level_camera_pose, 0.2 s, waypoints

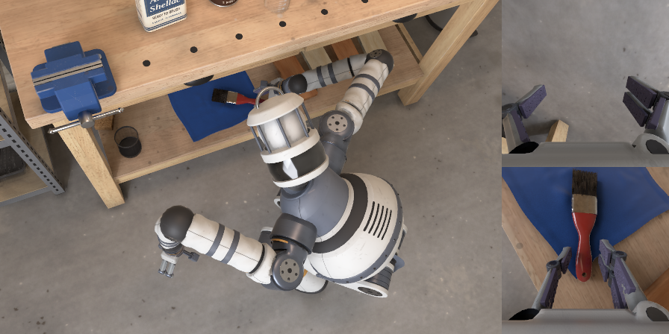R 163 1620 917, -49 84 21, 13 -16 98, 46. L -119 1684 333, 0 100 0, -39 0 -92, 120. Camera 1664, 7 93 37, 100 -8 0
R541905479451584521513484598046 L470921333500600500461500408120

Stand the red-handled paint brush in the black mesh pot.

R542905479449583521514483598046
